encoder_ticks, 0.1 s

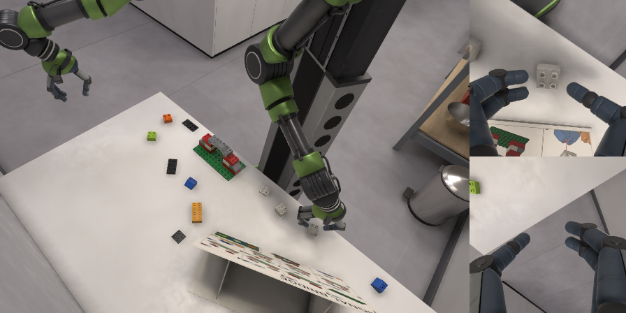R joints 0 51 24 -1 -116 -1, 646 -227 963, -1 0 -100, 100 1 -1, 46, tips 0 -33 146, 12 31 146, -12 31 146. L joints 100 -36 102 -41 -42 -112, 8 365 793, 0 0 -100, -80 60 0, 45, tips 0 31 129, 12 -30 130, -12 -30 130. Torso joints 776. Base. Camera 464 594 1629, -28 -53 -80, -94 34 11
2053,2630,2320,2039,734,2038,46,0,-33,146,12,31,146,-12,31,146,3188,1637,3204,1585,1572,773,45,0,31,129,12,-30,130,-12,-30,130,776,0,0,2048

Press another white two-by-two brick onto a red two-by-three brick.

2053,2630,2319,2039,734,2037,46,0,-33,145,12,30,146,-12,30,146,3185,1637,3203,1582,1571,779,45,0,31,129,12,-30,130,-12,-30,130,776,0,0,2048
